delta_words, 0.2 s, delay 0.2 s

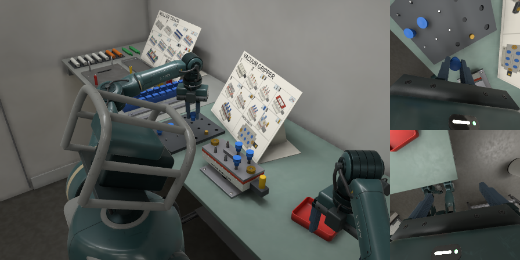R 296 621 512, 0 100 0, 57 0 -82, 110. L -11 693 1174, 1 100 -1, 99 -1 -16, 23. Base. Camera 821, 0 54 84, 100 1 0

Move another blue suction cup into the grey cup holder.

R right 0 L left 39 down 28 away 78 tipaway 0 close 10 B500500500
